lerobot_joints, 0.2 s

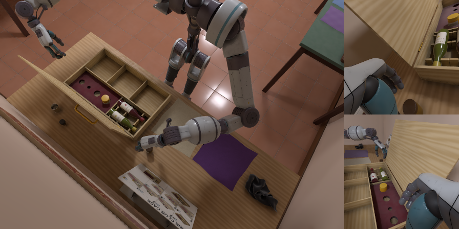R joints 71 82 -70 82 132 -77 -50, 528 -560 1084, -32 27 -91, 65 76 0, 60, tips 21 18 153, 30 98 155, 6 98 155. L joints 39 45 -38 105 59 -64 -8, 642 191 919, 0 0 -100, -70 71 0, 66, tips 21 -15 153, 30 -101 155, 6 -101 154. Torso joints 560. Base. Camera 906 425 2197, -36 -18 -91, -59 80 8
{"right_j1.pos": 71.4, "right_j2.pos": 82.3, "right_j3.pos": -70.3, "right_j4.pos": 82.2, "right_j5.pos": 131.5, "right_j6.pos": -77.3, "right_j7.pos": -50.1, "right_grip.pos": 50, "right_thumb_x.pos": 21.1, "right_thumb_y.pos": 17.9, "right_thumb_z.pos": 153.3, "right_index_x.pos": 29.8, "right_index_y.pos": 98.0, "right_index_z.pos": 154.7, "right_middle_x.pos": 5.6, "right_middle_y.pos": 98.2, "right_middle_z.pos": 154.5, "left_j1.pos": 39.2, "left_j2.pos": 45.3, "left_j3.pos": -38.1, "left_j4.pos": 105.4, "left_j5.pos": 59.0, "left_j6.pos": -63.8, "left_j7.pos": -8.2, "left_grip.pos": 55, "left_thumb_x.pos": 21.3, "left_thumb_y.pos": -15.1, "left_thumb_z.pos": 153.2, "left_index_x.pos": 30.1, "left_index_y.pos": -100.9, "left_index_z.pos": 154.8, "left_middle_x.pos": 5.8, "left_middle_y.pos": -101.2, "left_middle_z.pos": 154.5, "t1.pos": 560.2, "forward.pos": 0.0, "left.pos": 0.0, "turn_left.pos": 0.0}

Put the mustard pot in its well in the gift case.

{"right_j1.pos": 71.4, "right_j2.pos": 82.3, "right_j3.pos": -70.3, "right_j4.pos": 82.1, "right_j5.pos": 131.6, "right_j6.pos": -77.3, "right_j7.pos": -50.1, "right_grip.pos": 50, "right_thumb_x.pos": 21.1, "right_thumb_y.pos": 18.2, "right_thumb_z.pos": 153.3, "right_index_x.pos": 29.8, "right_index_y.pos": 97.7, "right_index_z.pos": 154.8, "right_middle_x.pos": 5.6, "right_middle_y.pos": 97.7, "right_middle_z.pos": 154.5, "left_j1.pos": 38.7, "left_j2.pos": 45.1, "left_j3.pos": -38.3, "left_j4.pos": 105.0, "left_j5.pos": 58.3, "left_j6.pos": -63.0, "left_j7.pos": -8.5, "left_grip.pos": 55, "left_thumb_x.pos": 21.4, "left_thumb_y.pos": -15.3, "left_thumb_z.pos": 153.2, "left_index_x.pos": 30.0, "left_index_y.pos": -100.3, "left_index_z.pos": 154.8, "left_middle_x.pos": 5.8, "left_middle_y.pos": -101.0, "left_middle_z.pos": 154.5, "t1.pos": 560.3, "forward.pos": 0.1, "left.pos": 0.0, "turn_left.pos": 0.0}
